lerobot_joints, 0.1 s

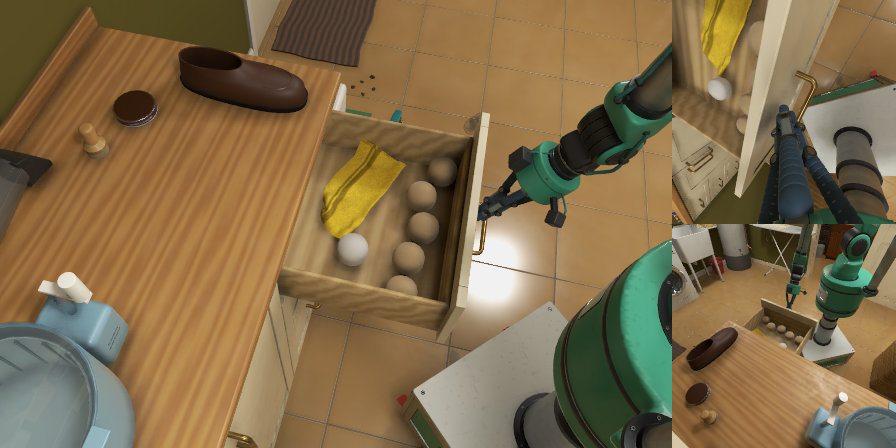R joints 13 -14 78 107 95 26 -122, 424 43 131, 27 39 -88, 32 -90 -30, 2. Torso joints 172. Camera 105 608 1062, 42 -28 -86, -52 -85 2
{"j1.pos": 12.9, "j2.pos": -13.6, "j3.pos": 77.5, "j4.pos": 107.5, "j5.pos": 95.2, "j6.pos": 26.3, "j7.pos": -122.2, "grip.pos": 2, "t1.pos": 171.9}

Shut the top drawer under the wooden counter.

{"j1.pos": 9.6, "j2.pos": -14.0, "j3.pos": 79.7, "j4.pos": 104.2, "j5.pos": 98.4, "j6.pos": 27.8, "j7.pos": -121.8, "grip.pos": 0, "t1.pos": 171.9}
